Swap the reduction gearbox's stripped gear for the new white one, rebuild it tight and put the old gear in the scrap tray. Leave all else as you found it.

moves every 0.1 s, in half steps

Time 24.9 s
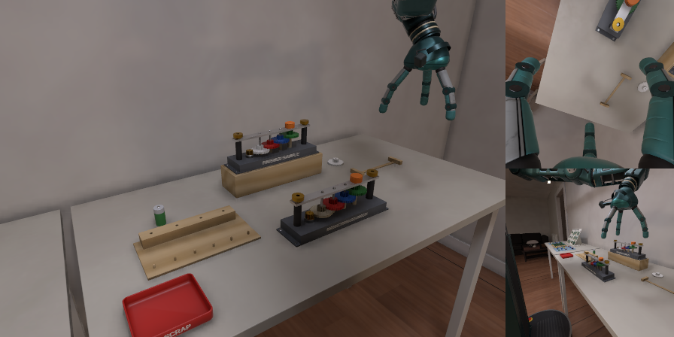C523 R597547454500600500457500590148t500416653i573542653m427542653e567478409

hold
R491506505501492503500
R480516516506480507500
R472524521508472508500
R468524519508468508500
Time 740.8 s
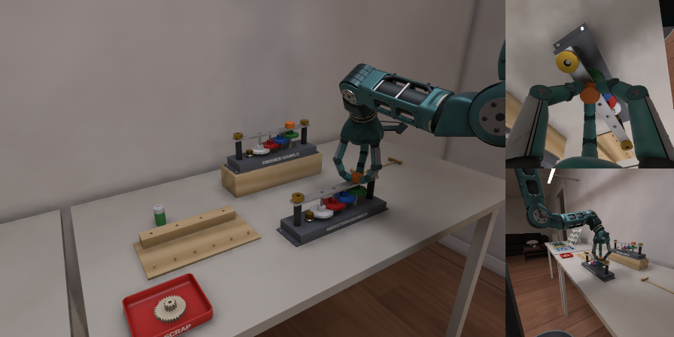C523 R558585437499600500450499413022t500482651i516509651m482510651e588529369

Rt500499500i501500500m499500500
Rt500499499i501501499m499500499
Rt500498499i501501499m499500499
Rt500494500i505503500m496502500
Rt500492501i507504501m493504501
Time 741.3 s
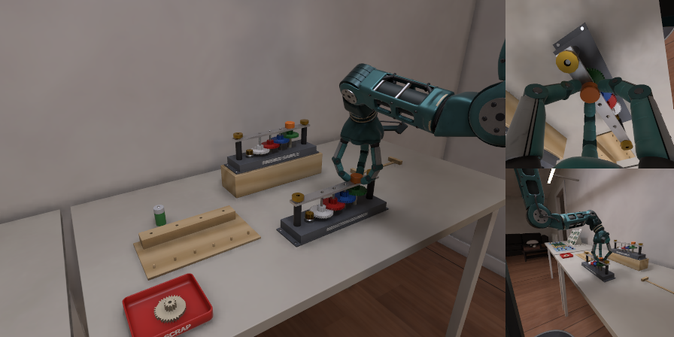C523 R558585437499600500450499414033t500476651i521512651m478513651e588529369

Rm495503501
Rt500496501i504502501
hold
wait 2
R502498501
R502496501
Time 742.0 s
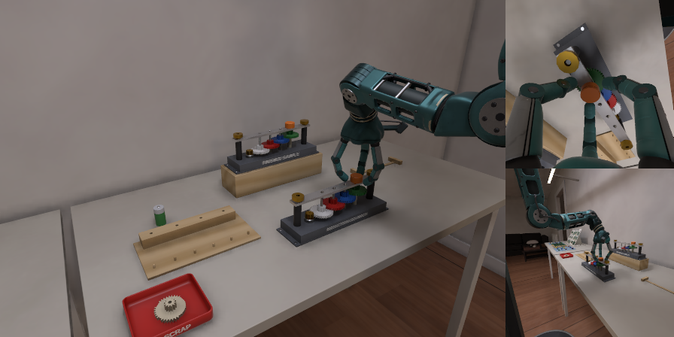C523 R558584437499600500450499414043t500470652i525515652m474515652e588529369

R500496500
hold
R500498500
hold
hold
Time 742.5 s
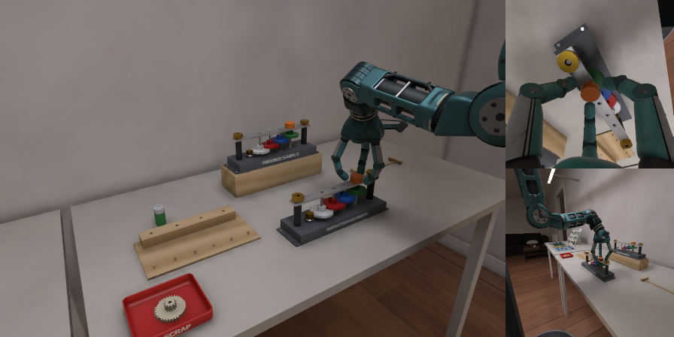C523 R558584437499600500450499414043t500470652i525515652m474515652e588529369

R500492500t500499500i501501500
R500482500t500498500m499501500
R497474501
R497472501501502498500t500497500i503502500m497502500
R496466498501508498500t500492500i508504500m492504500
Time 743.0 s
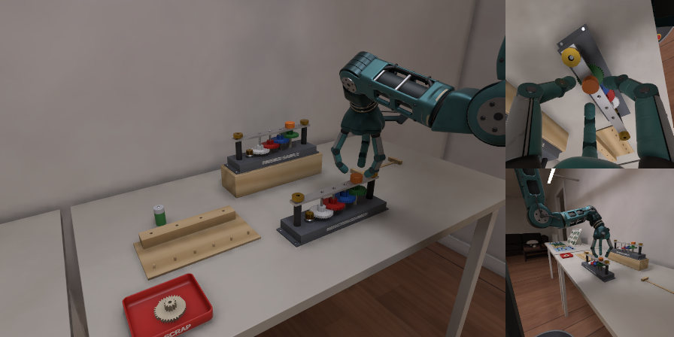C523 R558578437500600500449500414048t500467652i528516652m472516652e588529369

R495460496500516500500t500497500i503502500m497502500
R491456492500522500500t500494500i506503500m494503500
R487454490498526499500t500497500i503502500m497502500
R483454488498528499500t500492500i507504500m493504500
R481458488500530500500t500497500i502501500m498501500
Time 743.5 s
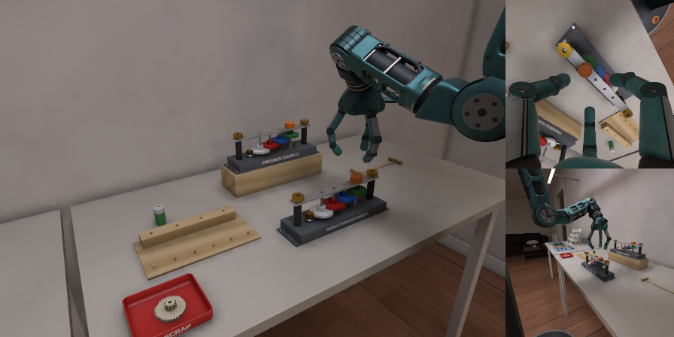C523 R555566435500600500431500428067t500458652i536521652m464521652e584528373

R479464487500530500500t500494500i506503500m494503500
R481472488498528499500t500497500i503502500m497502500
R487486495498518499500t500492500i507504500m493504500
R496496498t500489500i510506500m490506500
R500500500500500500500t500485500i514508500m486508500
